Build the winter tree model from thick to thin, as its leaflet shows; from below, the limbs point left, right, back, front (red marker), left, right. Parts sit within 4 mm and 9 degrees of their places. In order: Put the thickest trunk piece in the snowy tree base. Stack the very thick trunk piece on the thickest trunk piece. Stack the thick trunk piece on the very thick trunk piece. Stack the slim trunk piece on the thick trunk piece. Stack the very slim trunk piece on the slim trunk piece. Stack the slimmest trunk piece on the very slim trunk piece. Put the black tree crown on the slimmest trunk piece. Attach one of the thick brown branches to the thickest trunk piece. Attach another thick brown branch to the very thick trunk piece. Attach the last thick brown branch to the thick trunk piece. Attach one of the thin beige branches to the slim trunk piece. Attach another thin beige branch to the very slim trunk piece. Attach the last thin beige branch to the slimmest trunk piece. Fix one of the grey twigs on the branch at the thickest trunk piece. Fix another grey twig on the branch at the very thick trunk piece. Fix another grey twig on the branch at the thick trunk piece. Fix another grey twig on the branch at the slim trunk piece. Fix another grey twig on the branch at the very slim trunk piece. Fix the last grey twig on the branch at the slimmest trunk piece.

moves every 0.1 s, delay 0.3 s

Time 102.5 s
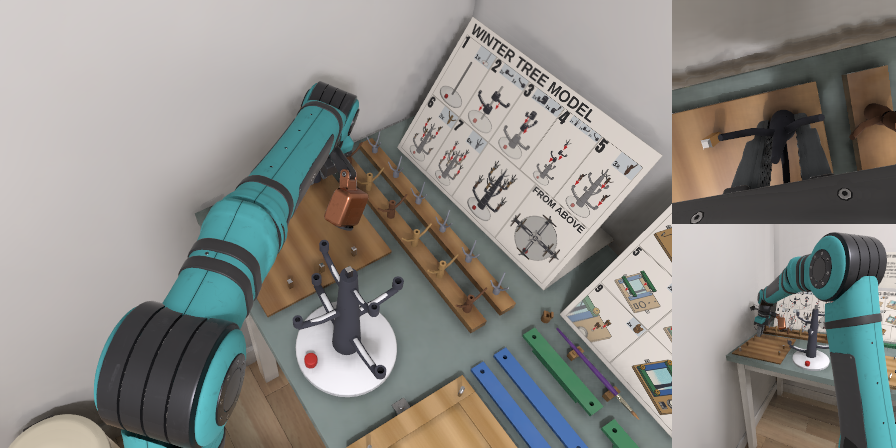C554 R491729442488597521586500550021

R500469490500499500500
R504468482499499500500
R509464470497498501500
R513457457496497501500
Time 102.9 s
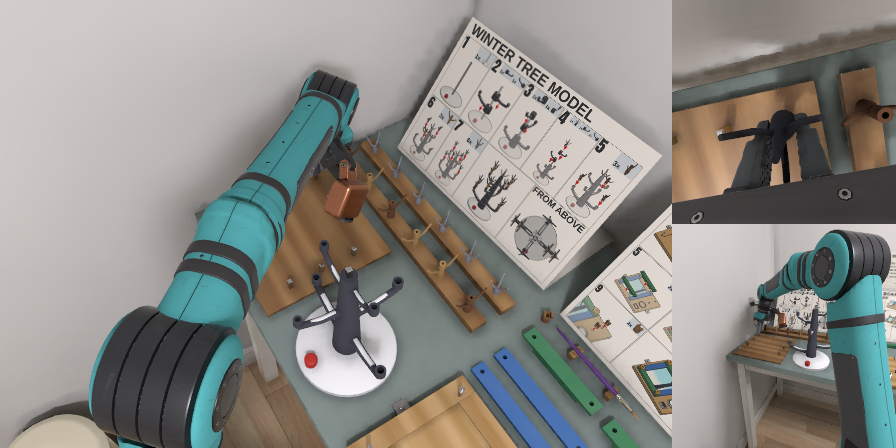C554 R491722442487597521586500550021

R516452446495497501500
R516450439495497501500
R516448435495497501500
R515447434495497501500
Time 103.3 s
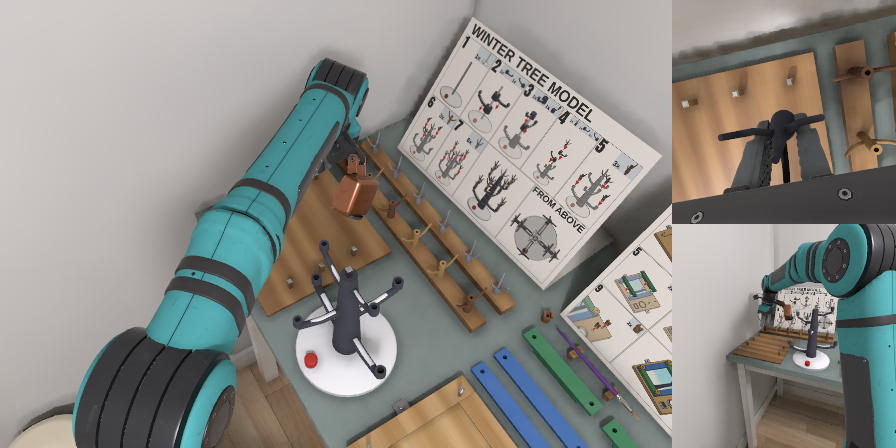C554 R494710432486597518585503553021

R515447433496498501500
R513448433
R510449432
R506450431499501500500
